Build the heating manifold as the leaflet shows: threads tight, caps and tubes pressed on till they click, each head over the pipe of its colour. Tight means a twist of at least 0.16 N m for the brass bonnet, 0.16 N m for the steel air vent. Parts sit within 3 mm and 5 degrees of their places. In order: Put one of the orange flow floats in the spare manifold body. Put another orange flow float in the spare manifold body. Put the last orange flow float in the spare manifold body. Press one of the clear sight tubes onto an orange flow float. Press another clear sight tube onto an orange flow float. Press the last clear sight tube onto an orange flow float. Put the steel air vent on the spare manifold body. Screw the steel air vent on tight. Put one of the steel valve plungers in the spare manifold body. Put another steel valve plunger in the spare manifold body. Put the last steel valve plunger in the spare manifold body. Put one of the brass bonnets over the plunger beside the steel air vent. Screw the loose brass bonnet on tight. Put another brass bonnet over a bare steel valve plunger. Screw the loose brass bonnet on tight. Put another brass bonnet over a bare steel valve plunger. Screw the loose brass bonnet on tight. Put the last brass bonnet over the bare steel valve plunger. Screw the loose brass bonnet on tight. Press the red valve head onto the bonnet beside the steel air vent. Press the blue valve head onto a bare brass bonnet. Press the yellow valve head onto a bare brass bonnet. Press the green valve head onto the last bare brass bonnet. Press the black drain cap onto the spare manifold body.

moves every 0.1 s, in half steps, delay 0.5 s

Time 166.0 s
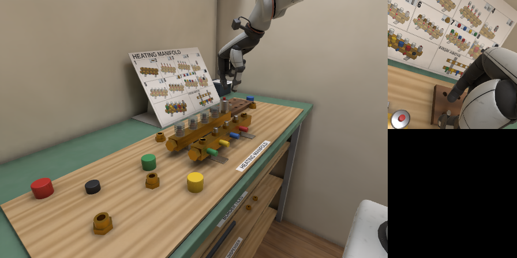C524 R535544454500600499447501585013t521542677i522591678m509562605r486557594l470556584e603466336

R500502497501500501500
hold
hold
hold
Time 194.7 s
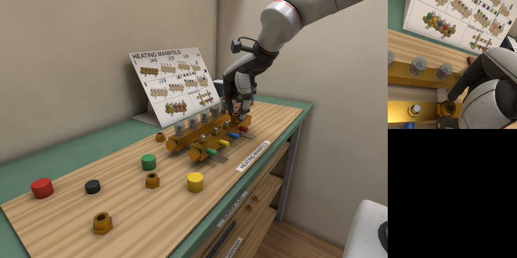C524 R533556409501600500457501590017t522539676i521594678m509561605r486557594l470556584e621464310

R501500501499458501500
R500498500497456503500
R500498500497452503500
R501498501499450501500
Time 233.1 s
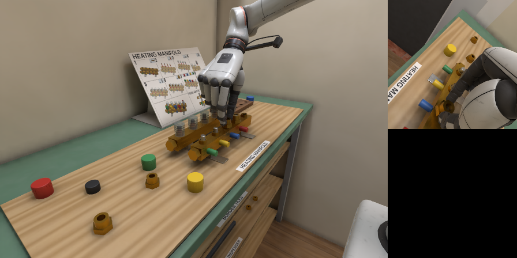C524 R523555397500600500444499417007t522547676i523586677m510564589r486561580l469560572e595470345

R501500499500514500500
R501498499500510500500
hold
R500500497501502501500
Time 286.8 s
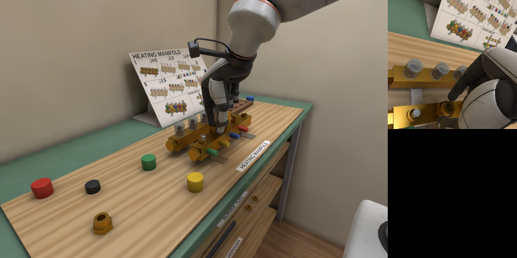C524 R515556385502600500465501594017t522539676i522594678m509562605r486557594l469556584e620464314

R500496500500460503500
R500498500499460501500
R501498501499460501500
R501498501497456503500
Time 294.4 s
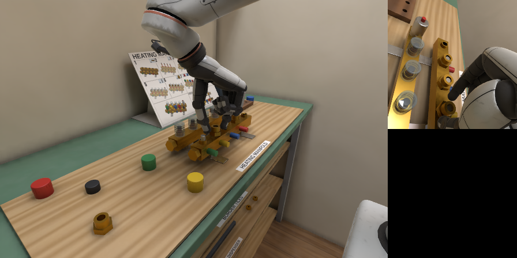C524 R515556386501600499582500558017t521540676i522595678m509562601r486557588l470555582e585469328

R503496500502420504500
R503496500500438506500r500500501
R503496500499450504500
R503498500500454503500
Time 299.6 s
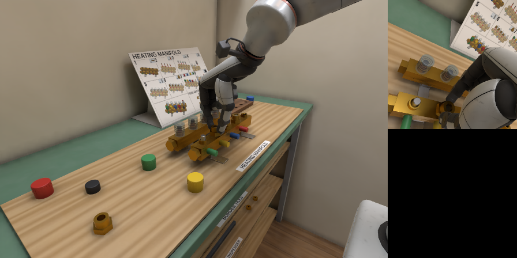C524 R515556386500600499447500585006t522547677i523586679m509564589r485561579l469560572e624464311

R500498500500606497500
R500498500498610496500
R500500500497612497500
R501500501499610499500
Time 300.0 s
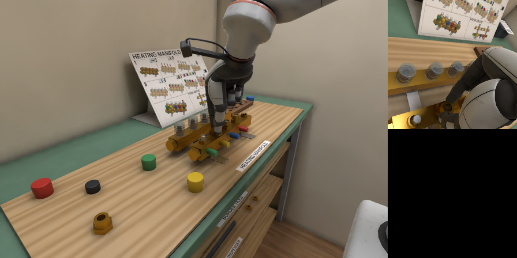C524 R515556386499600500496500600006t522547677i523586679m509564589r485561579l469560572e615464317

R501500501499610499500
R501500501496610499500
R501500501497610500500
R501500501497608500500
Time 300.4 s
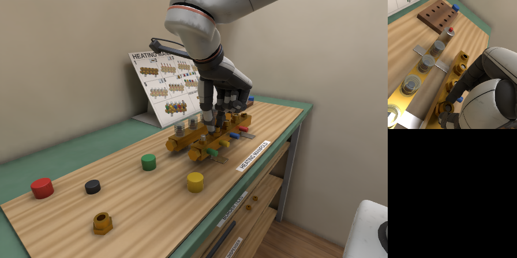C524 R515556385499600501568500573006t522547677i523585679m509564589r485561579l469560572e592467325

R501500501497594500500
R504500501497570500500
R504498501499542501500
R504498501499516501500
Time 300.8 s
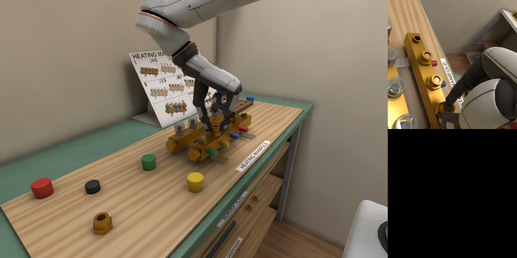C524 R515556385500600501600500498006t522547677i523585679m509564589r485561579l469560572e574475336

hold
hold
R503498500500506503500t503513496i502487496
R503498500500510503500t500503499i500497499
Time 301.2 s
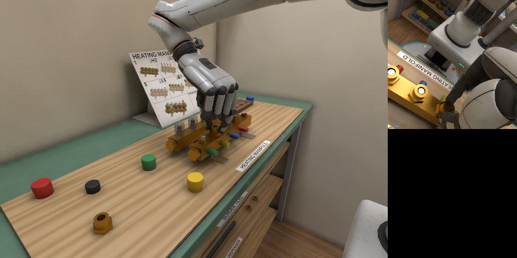C524 R515556385501600501576500435006t522547677i523585678m509564589r485561579l469560572e571479346

R503498503500504500500t500499500i500501500
R501498501500492500500t500499500i500501500
R503500500500470500500t501498500i500501500
R503500500500446500500t501497500i500502500
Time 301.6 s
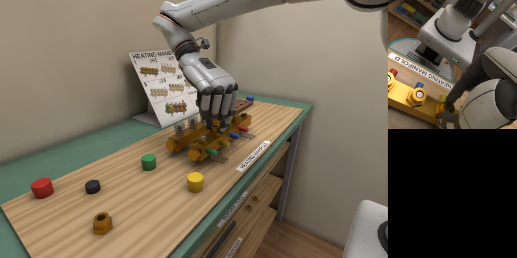C524 R515556385501600500571500430006t521547677i523585679m509564589r485561579l469560572e571479346

R501498499500424500500t500493500i499507499m500500503r500499502l500499502
R501498499503406500500t500495500i499507499m500496506r501495505l501496504
R501498499503398500500t500497500m500498510r500497508l500498506
R501496499501398499500i499501500m500499506r500499505l501498508
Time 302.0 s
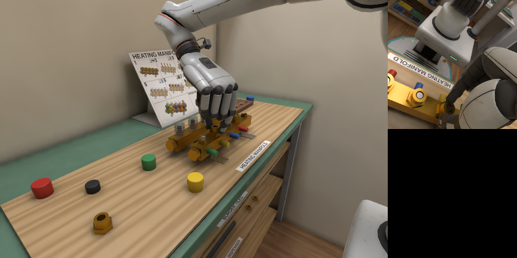C524 R515556385500600500570500429009t521545677i523588679m509564589r485561579l469560572e572479347

R501496499501396499500t500501500i500498500m500500504r500500504l501499507
R501496499503396500500m499502506r500500503l501499505
R501498499501398501500r500500503l501499503
R503496497501398501500m499502505r500500503l501500502
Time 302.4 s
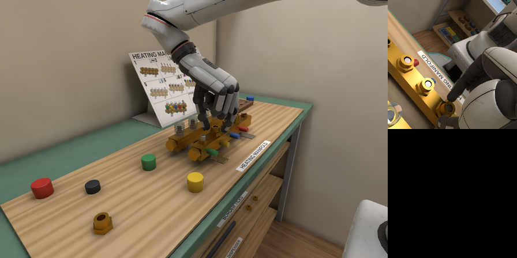C524 R515556385499600500597501476017t521539677i522593678m510562592r486559581l469558574e572477340

R503496497501396501500m500500503r500500503
R501496499503398503500r500500503
R503498500502398504500r500500503
R504496498500402503500m500500501
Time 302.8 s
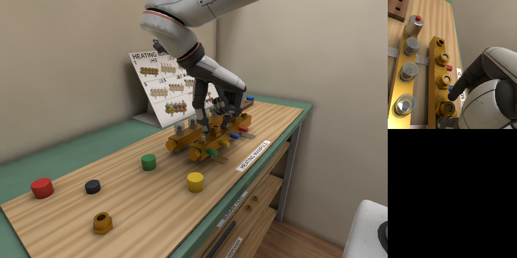C524 R515556386500600499585500552017t521539677i522594678m509561599r486557588l469556582e583469329

R504496498502418504500
R501496499500432506500
R501498499499440504500
R503496500500446503500
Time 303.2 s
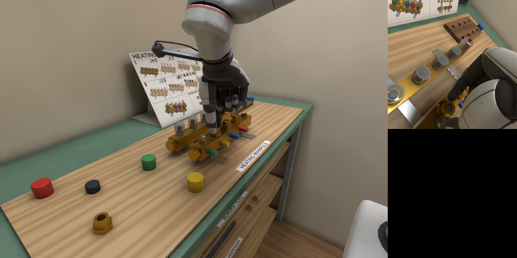C524 R515556386502600499524500597017t521540677i522594678m509562605r486557592l470556584e605464320

R501496501500454503500
R501498501499460504500
R501498501499460504500
R503496503499460504500
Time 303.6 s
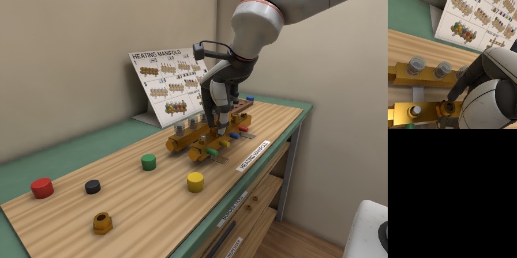C524 R515556385502600499461501592017t521539677i522594678m509562605r486557594l470556584e621464314

R501498501500460503500
R501498501499458501500
R501498501499460501500
R501498501497460503500
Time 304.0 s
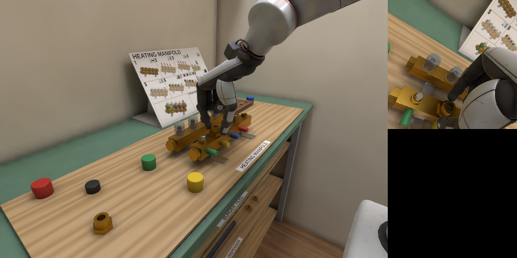C524 R515556385502600500430501571017t521539677i522594678m509562605r486557594l470556584e624465310

R500500500497458503500
R500498500499452501500
R500498500497446500500
R501498501497442500500
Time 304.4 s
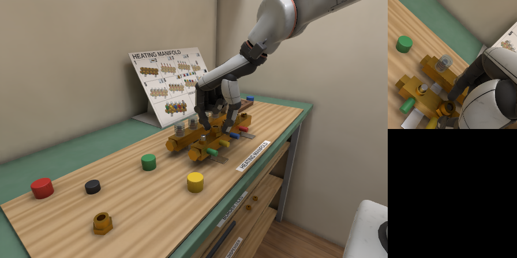C524 R515556385501600501411501546017t521539677i522594678m509562605r486557594l470556584e622464310

R501500501497438500500
R500500500497428500500
R499500501497418500500
R499500501497410497500
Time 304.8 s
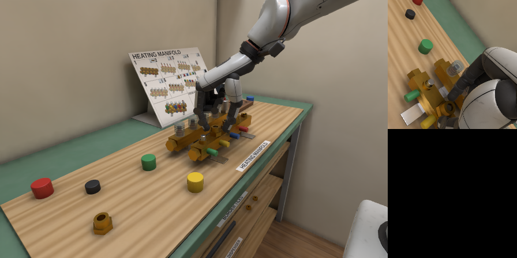C524 R515556385501600501401500514017t521539677i522594678m509562605r486557594l470556584e617464314

R499500501497406497500
R500500500496416496500
R500500500496436496500t500502500i499499500
R500500500497462497500t500508500i500493500
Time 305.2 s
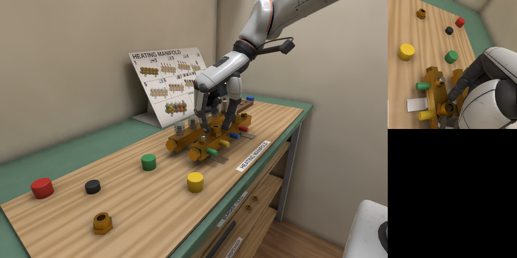C524 R515556385500600502406500465017t521539677i522594678m509562605r486557594l470556584e608464324

R501500499497480497500t500512500i501489500
R501498499498490496500t500508500i501491500
Rt500504498i500497498m500500499r500500499
R501500499499518499500t501511496i501490496m500500496r500500496l500500497
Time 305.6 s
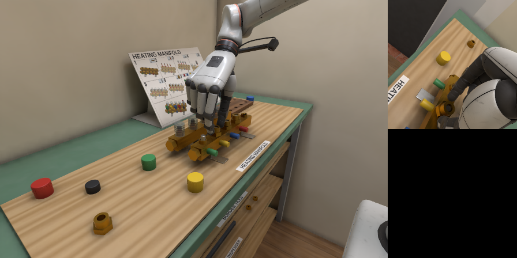C524 R515556385499600502448501414017t521540677i522594678m509562605r486557594l470556584e594468339

R503500500500544500500t502519493i503483493m500499495l501500496
R503496500500570500500m500500495r500500496
R501496499501588501500t503519494i503482494m500500495r500500496l501501496
R503496497502596504500m500500496r500500496
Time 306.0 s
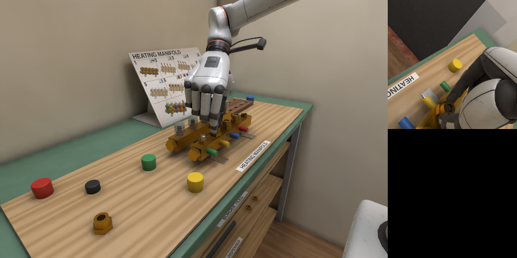C524 R515556385500600501467500406007t521546678i522587679m509562605r486557594l470556584e589471344

R503496497502594504500m500500496r500501496l501501497
R503496497503584503500i502483495m500500496r500501496l500501497
R503496497503574503500
R503496497504568504500m500500496r499501496l500501497
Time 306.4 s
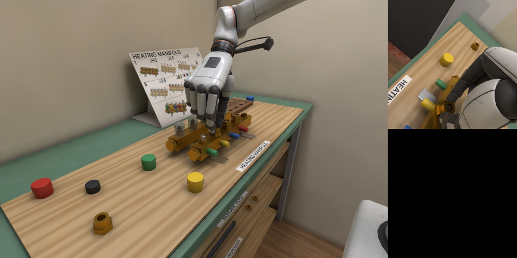C524 R515557385502600500441501419005t521547676i523586677m509562601r486557590l470556581e594468339

R501496499503562503500m500500496l500501497
R501496499503552503500
R501496499504546501500t505519494m500501497r500502498l500501498
R501496499503544500500
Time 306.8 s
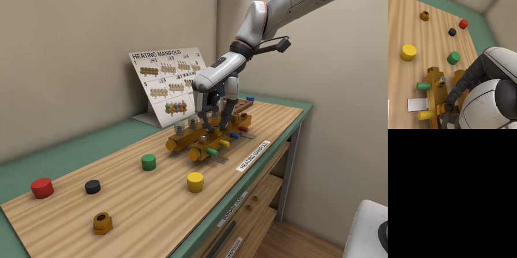C524 R515557385502600499403502476006t520547676i522586677m509562596r486557585l470557577e608464324

R501498499503544500500
R501498499503542500500m500501499r499502499
R501498499503542500500
R501498499500542500500
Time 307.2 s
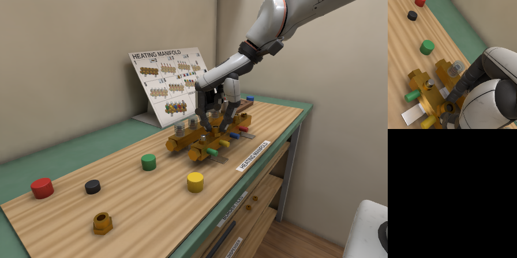C524 R515556386500600498402501522006t520547676i522586678m509562591r486558581l469559573e617464313

R501498499500540500500
R501498499501542499500
R500498497501546499500
R501498499501550499500
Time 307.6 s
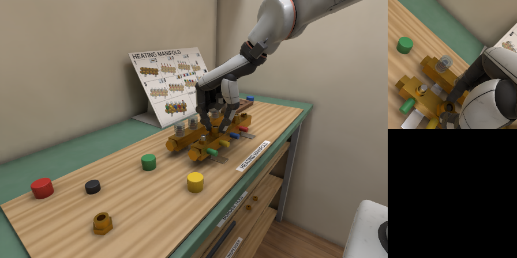C524 R515557385500600499414501552006t521548676i522586678m510564589r486560580l469559572e622464310

R500498500501550499500
R500498500501560499500
R500498500501578499500
R500498500500592497500
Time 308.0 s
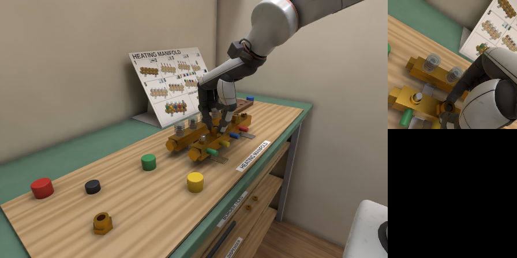C524 R515556385500600499435501576006t521548676i522587678m510564589r485561580l469559572e624465310

R500498500500596497500
R500498500500590497500
R500498500500572497500
R500498500500548497500t502518495i503482494
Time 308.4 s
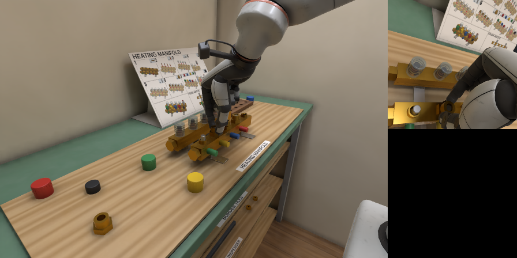C524 R515556385499600499470500595006t522548676i522587678m510564589r485561580l469559572e620464314

R501498499499524499500
R503498500
hold
R503498500499500499500
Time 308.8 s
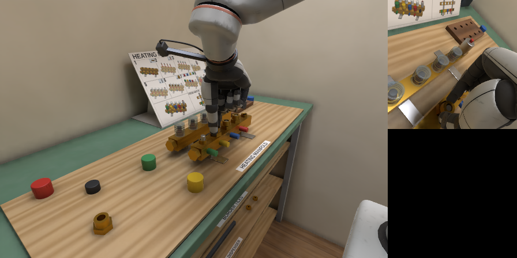C524 R515556385499600500538500593007t522547676i522586678m510564589r485561580l469559572e603464321

hold
hold
Rt503511497i501489497
Rt500502500i500498500
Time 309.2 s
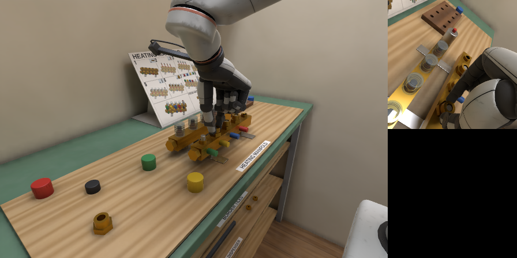C524 R515556385499600500557500582007t520547676i522586678m510564589r485561580l469559572e595466323

Rt500499500i500501500
Rt500499500i500501500
Rt500498499i500502499
Rt500498500i499502500
Rt501492500i500508500m500498504r500498503l501498503
Ri499507500m500499506r501496505l500498505
Ri499504500m499498511r500497509l501497508
Rm499499509r500499506l501498507
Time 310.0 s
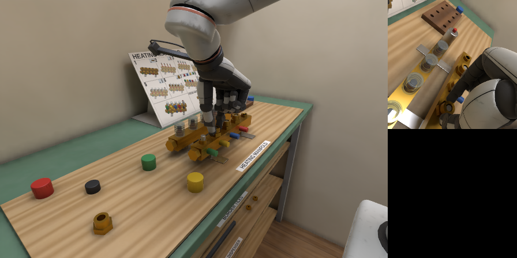C524 R515556385500600500557500582009t520545677i522588678m510564589r485561580l469559572e595466324

R501502501i500499500m499500506r500500504l501500504
R501508501500496500500t501500500i500499500m500501505r500500503l501500502
R503512500500494500500m500500503r500500503l501500503
R503508500m500500503r500500503
